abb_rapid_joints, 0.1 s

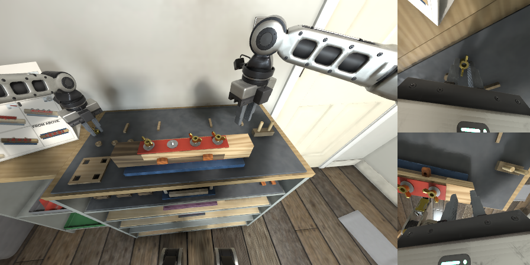R joints 95 37 -83 100 96 -99 -146, 442 -138 160, 0 0 -100, 50 -87 0, 28. L joints 102 53 -122 66 106 -72 64, 517 426 34, 0 0 -100, 82 -57 0, 19. Torso joints 404. Base. Head 0 45. Camera 121 0 420, 71 0 -71, 0 -100 0
T_ROB_R: MoveAbsJ [94.9,36.7,-83.0,99.8,95.8,-99.1,-146.2], vmax, fine, tool0;
T_ROB_R: g_MoveTo 28.4;
T_ROB_L: MoveAbsJ [101.5,53.0,-122.3,66.3,106.3,-71.9,64.2], vmax, fine, tool0;
T_ROB_L: g_MoveTo 18.7;
Set_torso [404.3];
Set_base [0.0,0.0,0.0];
Set_head [-0.1,45.0];

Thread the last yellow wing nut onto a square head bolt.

T_ROB_R: MoveAbsJ [94.9,36.7,-82.9,99.8,95.8,-99.2,-146.2], vmax, fine, tool0;
T_ROB_L: MoveAbsJ [104.1,53.3,-122.8,67.1,106.7,-73.7,64.4], vmax, fine, tool0;
T_ROB_L: g_MoveTo 0.0;
